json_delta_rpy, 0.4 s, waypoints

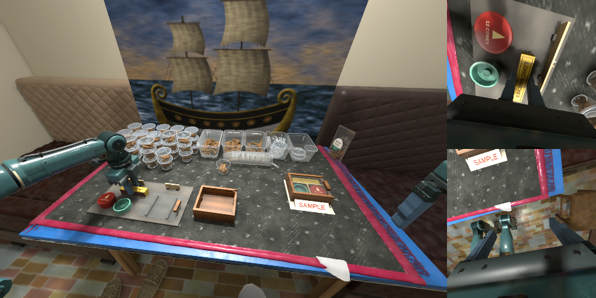R 327 -336 236, 0 0 -100, 0 -100 0, 110. L 480 421 37, 1 0 -100, 100 -1 1, 23. Base. Camera 117 13 497, 82 13 -55, 15 -99 0

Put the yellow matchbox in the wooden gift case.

{"right": {"position": {"x": -0.1, "y": 0.0, "z": 0.0}}, "left": {"position": {"x": 1.0, "y": -27.0, "z": 52.3}, "rotation": {"roll": 0.0, "pitch": -0.1, "yaw": 0.0}, "grip": 0.17}}
